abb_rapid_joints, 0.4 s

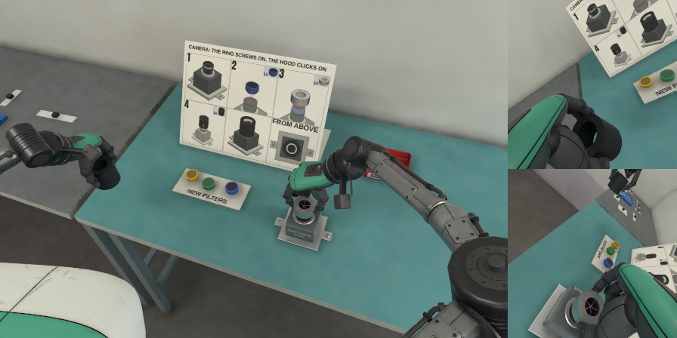R joints -59 119 50 87 138 -52 -69, 530 -284 903, 0 -1 -100, 32 95 -1, 26, tips 15 18 124, 15 75 125, 7 45 63, -10 42 56, -22 42 51. L joints 98 52 -88 100 66 -64 43, 595 179 972, 0 0 -100, -99 17 0, 49, tips 15 -13 124, 24 -78 125, 6 -77 126, -10 -43 56, -22 -42 51. Torso joints 234. Camera 30 -218 1636, 64 5 -77, 1 -100 -6
T_ROB_R: MoveAbsJ [-59.1,119.0,50.0,86.9,138.3,-52.2,-68.8], vmax, fine, tool0;
T_ROB_R: g_MoveTo 26.3;
T_ROB_R: Set_thumb [15.2,18.4,124.1];
T_ROB_R: Set_index [14.8,74.7,125.4];
T_ROB_R: Set_middle [6.6,44.6,63.0];
T_ROB_R: Set_ring [-10.4,42.3,55.9];
T_ROB_R: Set_little [-21.7,41.5,51.4];
T_ROB_L: MoveAbsJ [98.0,52.2,-87.7,99.8,66.4,-63.7,43.0], vmax, fine, tool0;
T_ROB_L: g_MoveTo 49.4;
T_ROB_L: Set_thumb [14.7,-13.1,124.3];
T_ROB_L: Set_index [23.6,-78.2,125.4];
T_ROB_L: Set_middle [6.0,-76.8,125.6];
T_ROB_L: Set_ring [-10.0,-43.3,55.7];
T_ROB_L: Set_little [-21.9,-41.6,50.8];
Set_torso [234.1];

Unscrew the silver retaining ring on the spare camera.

T_ROB_R: MoveAbsJ [-66.2,127.5,56.1,72.6,144.5,-72.3,-94.5], vmax, fine, tool0;
T_ROB_R: g_MoveTo 11.2;
T_ROB_R: Set_thumb [14.2,39.5,119.1];
T_ROB_R: Set_index [18.1,52.1,120.3];
T_ROB_R: Set_middle [6.6,44.6,62.9];
T_ROB_R: Set_ring [-10.6,42.6,55.5];
T_ROB_R: Set_little [-21.7,41.5,50.4];
T_ROB_L: MoveAbsJ [98.1,52.4,-87.7,100.1,66.3,-63.8,43.1], vmax, fine, tool0;
T_ROB_L: g_MoveTo 34.4;
T_ROB_L: Set_thumb [19.0,-55.3,112.2];
T_ROB_L: Set_index [21.3,-55.8,119.9];
T_ROB_L: Set_middle [6.8,-57.1,119.3];
T_ROB_L: Set_ring [-10.3,-42.7,55.8];
T_ROB_L: Set_little [-21.5,-41.6,50.7];
